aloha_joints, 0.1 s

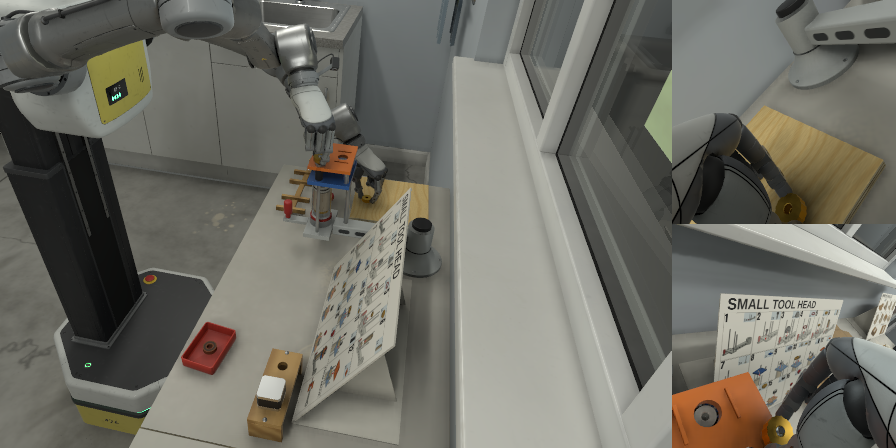R joints 111 34 -104 115 86 -91 156, 596 -48 288, 1 1 -100, 55 -84 -1, 11, tips 15 31 134, 17 69 135, 7 48 67, -11 47 60. L joints 46 49 -70 95 33 -46 52, 690 203 29, 0 0 -100, -94 34 0, 12, tips 15 -30 134, 17 -68 135, 7 -49 67, -11 -47 60. Torso joints 728. Base. Camera 779 -953 816, -12 78 -61, 98 19 5
[0.799, 0.850, -1.214, 1.657, 0.572, -0.798, 0.904, 0.11, 0.015, -0.030, 0.134, 0.017, -0.068, 0.135, 0.007, -0.049, 0.067, -0.011, -0.047, 0.060, 1.929, 0.592, -1.812, 1.999, 1.509, -1.585, 2.724, 0.11, 0.015, 0.031, 0.134, 0.017, 0.069, 0.135, 0.007, 0.048, 0.067, -0.011, 0.047, 0.060, 0.728, 0.000, 0.000, 0.000]

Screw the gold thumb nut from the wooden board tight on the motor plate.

[0.799, 0.850, -1.213, 1.658, 0.573, -0.798, 0.905, 0.00, 0.012, -0.045, 0.129, 0.019, -0.054, 0.131, 0.007, -0.048, 0.068, -0.011, -0.047, 0.060, 1.933, 0.575, -1.811, 1.979, 1.540, -1.604, 2.743, 0.12, 0.015, 0.030, 0.134, 0.017, 0.070, 0.135, 0.007, 0.048, 0.068, -0.011, 0.046, 0.060, 0.727, 0.000, 0.000, 0.001]
